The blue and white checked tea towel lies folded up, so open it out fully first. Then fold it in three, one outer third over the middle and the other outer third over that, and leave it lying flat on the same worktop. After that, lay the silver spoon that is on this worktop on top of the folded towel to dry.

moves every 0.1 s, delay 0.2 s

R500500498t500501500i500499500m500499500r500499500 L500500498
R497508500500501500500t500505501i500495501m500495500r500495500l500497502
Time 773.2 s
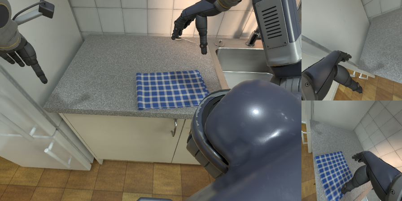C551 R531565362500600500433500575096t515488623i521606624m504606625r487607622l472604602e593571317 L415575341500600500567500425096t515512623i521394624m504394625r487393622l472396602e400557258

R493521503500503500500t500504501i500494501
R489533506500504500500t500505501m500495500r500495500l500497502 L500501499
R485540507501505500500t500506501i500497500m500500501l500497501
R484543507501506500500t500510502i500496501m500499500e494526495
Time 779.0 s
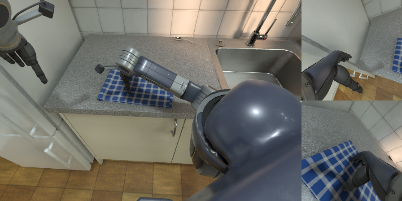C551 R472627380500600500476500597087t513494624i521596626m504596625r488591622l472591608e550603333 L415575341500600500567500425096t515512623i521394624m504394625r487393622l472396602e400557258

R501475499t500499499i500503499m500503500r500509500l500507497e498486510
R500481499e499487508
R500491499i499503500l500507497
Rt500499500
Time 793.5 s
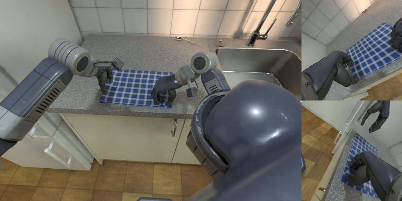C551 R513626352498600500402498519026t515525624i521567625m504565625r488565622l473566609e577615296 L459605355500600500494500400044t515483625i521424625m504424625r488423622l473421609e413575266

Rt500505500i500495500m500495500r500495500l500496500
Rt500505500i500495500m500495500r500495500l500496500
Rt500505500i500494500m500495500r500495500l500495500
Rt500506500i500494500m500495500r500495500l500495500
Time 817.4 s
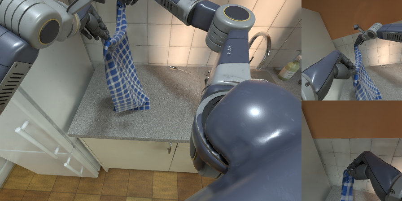C551 R469561446435568533516470594000t516540625i522553626m502547626r488547622l472549609e550547346 L467556359530584546527538412000t515460625i521448626m505448626r488453622l473451609e410567266

hold
hold
R499498498500500501500 L498498498500499499500
R491492498501502506500 L487492498502497495500
R481486499502505512500 L475485499505496490500
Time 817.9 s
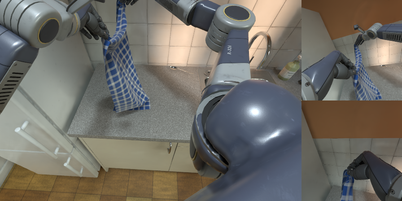C551 R469561446435568532516471594000t516540625i522553626m502547626r488547622l472549609e550547346 L466555359530584546527538412000t515460625i521448626m505448626r488453622l473451609e410566266

R474482499502506515500 L468481498506495487500
R472481498503506517500 L465479498506494487500
R473481498503506517500 L466478499507494487500
R475482499503506517500i497477489 L467479499507494486500
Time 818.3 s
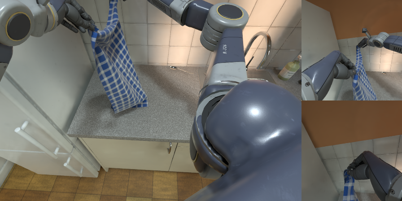C551 R461554447426555539527472592000t516540625i522553626m502547626r488547622l472549609e546547347 L456548359539575553539539416000t515460625i521448626m505448626r488453622l473451609e407569262

R475482500503506517500 L467479499506493487500t505462480e491504491
R473482500502506518500 L467479499506493487500e492502492
R471480499502505518500 L466478499506494487500e494501494
R471479499501504517500 L465478499506495487500e495501495
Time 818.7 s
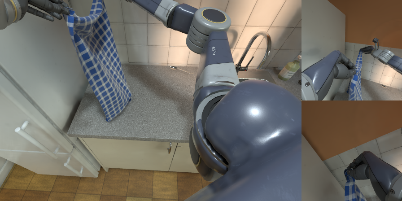C551 R449545447418533547542477588000t516540625i522553627m502547626r488547622l472549609e538550348 L441538360547561564554537425000t515460625i521448626m505448626r488453622l473451609e403572258

R470477500500502516500 L466477499505495489500e496499496
R471478500500500516500 L468477499505495491500e496495497
R476481500500499513500 L473481499504496492500
R481485499500499510500 L479485499503497493500
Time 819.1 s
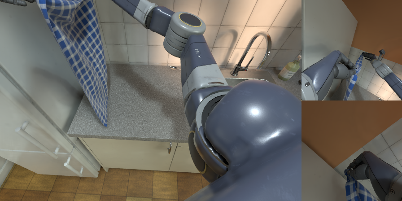C551 R435535448415512551550489586000t516540625i522553627m502547626r488547622l472549609e523552348 L427527361551546572566532432000t515460625i521448626m505448626r488453622l473451609e401572256

R484486499500500509500 L483487499502497495500
R486489499500500508500 L485488499502497496500
R492493498500500505500 L491493498
R498497498 L497498498
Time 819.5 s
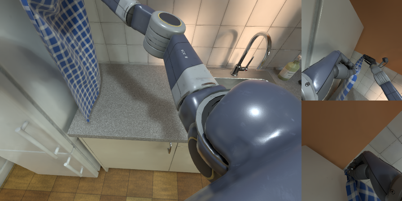C551 R426528449413499550550497587000t516540625i522553627m502547626r488547622l472549609e509551345 L417520361552538576572528437000t515460625i521448626m505448626r488453622l473451609e400570255

hold
L502500499500500499500
hold
L501501498500500500500
